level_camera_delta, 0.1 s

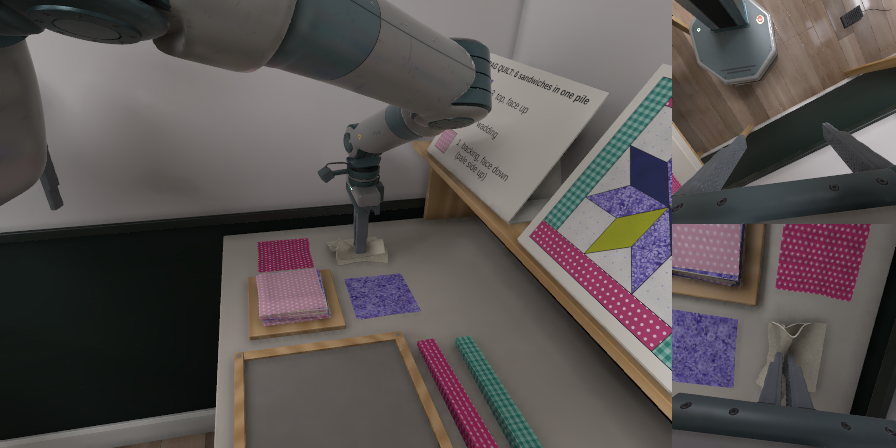R 61 572 867, 0 100 0, -18 0 98, 7. L -604 405 767, 0 100 0, -99 0 15, 128. Base. Camera 598, 1 51 86, 100 -1 0

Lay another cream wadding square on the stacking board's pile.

R499457505500500500499 L500500500500500500500 B500500500
